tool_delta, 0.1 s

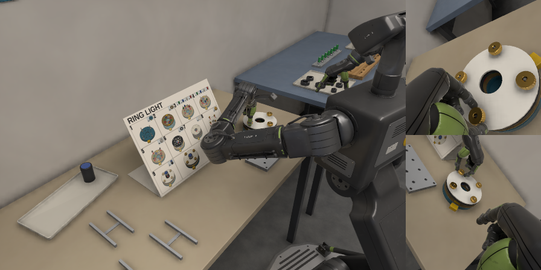R 526 574 1179, -1 100 -1, -98 -1 21, 72, tips 15 -12 123, 15 105 124, 7 44 75, -10 40 67, -21 39 59. L 193 710 1171, 0 100 0, -23 0 -97, 12, tips 16 -28 124, 15 -67 125, 7 -44 72, -10 -41 64, -21 -40 57. Base. Camera 1614, -1 55 83, 100 2 0

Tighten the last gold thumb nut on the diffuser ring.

R500500500500500500501t501500500i500500501m500500500r500500500l500500500 L500500500500500500488t499490498i502511498m500500500r500500500l500500500 B500500500
